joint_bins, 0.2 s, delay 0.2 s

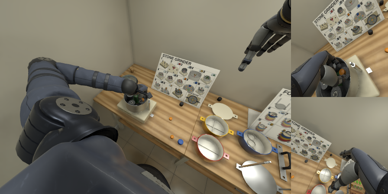R joints 105 15 -72 91 -111 101 -110, 550 2 518, 0 0 -100, 100 0 0, 96, tips 15 -12 123, 21 106 124, 4 106 125, -13 107 122, -28 104 102. L joints 39 80 -69 129 26 -60 79, 427 338 156, 0 0 -100, -98 -21 0, 14, tips 16 -26 124, 15 -68 126, 7 -43 70, -10 -41 60, -22 -40 55. Torso joints 806. Base. Head 40 52. Camera 108 49 711, 48 40 -78, 64 -77 0

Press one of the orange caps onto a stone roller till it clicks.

128 128 128 128 128 128 128 255 128 128 128 128 128 128 128 128 128 128 128 128 128 128 128 129 129 129 129 130 128 127 17 128 127 128 128 129 128 128 128 128 128 128 128 128 128 128 128 128 128 128 128 128
